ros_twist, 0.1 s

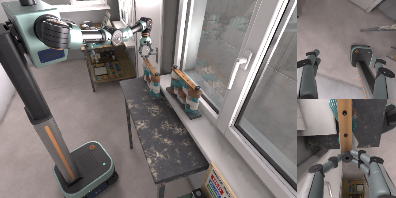R 679 -79 212, 0 0 -100, -92 39 0, 19, tips 0 -18 145, 12 17 146, -12 18 146. L 424 327 123, 0 0 -100, 0 -100 0, 126, tips 0 75 145, 12 -74 147, -12 -74 147. Base. Camera -112 -1030 782, 51 59 -62, 76 -65 0

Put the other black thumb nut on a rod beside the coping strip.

right_twist: {linear: {x: 0.001, y: -0.004, z: -0.014}, angular: {x: 0.00, y: 0.00, z: 0.00}}
right_gripper: {position: 0.004}
right_thumb: {thumb_x: 0.000, thumb_y: 0.000, thumb_z: 0.000}
right_index: {index_x: 0.000, index_y: 0.000, index_z: 0.000}
right_middle: {middle_x: 0.000, middle_y: 0.000, middle_z: 0.000}
left_twist: {linear: {x: 0.000, y: 0.000, z: 0.000}, angular: {x: 0.00, y: 0.00, z: 0.00}}
left_gripper: {position: 0.126}
left_thumb: {thumb_x: 0.000, thumb_y: 0.000, thumb_z: 0.000}
left_index: {index_x: 0.000, index_y: 0.000, index_z: 0.000}
left_middle: {middle_x: 0.000, middle_y: 0.000, middle_z: 0.000}
cmd_vel: {linear: {x: 0.000, y: 0.000}, angular: {z: 0.00}}
